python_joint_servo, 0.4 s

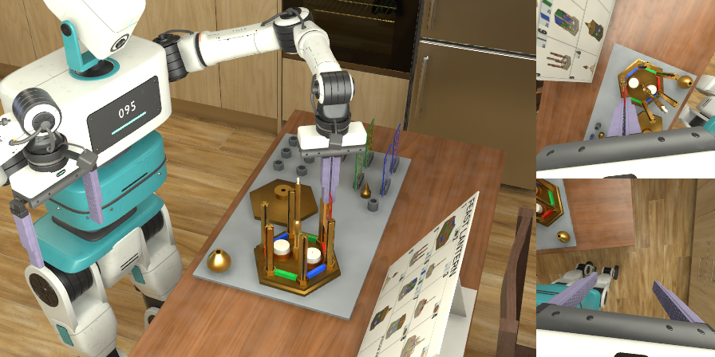R joints 118 71 -74 127 126 -116 67, 274 -291 1167, 0 0 -100, 0 -100 0, 128. L joints 109 29 -100 76 -74 94 -1, 536 168 1076, 0 0 -100, -73 -68 0, 2. Torso joints 398. Base. Camera 1096 -835 1997, -46 65 -61, 82 57 -1
right.servo_j([2.055, 1.231, -1.286, 2.220, 2.200, -2.026, 1.164])
right.gripper.move(0.128)
left.servo_j([1.907, 0.498, -1.747, 1.330, -1.283, 1.634, -0.011])
left.gripper.move(0.002)
torso.move(0.398)
base.move(0.000, 0.000, 0.000)

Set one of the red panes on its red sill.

left.servo_j([1.891, 0.503, -1.752, 1.347, -1.293, 1.615, -0.001])
left.gripper.move(0.003)
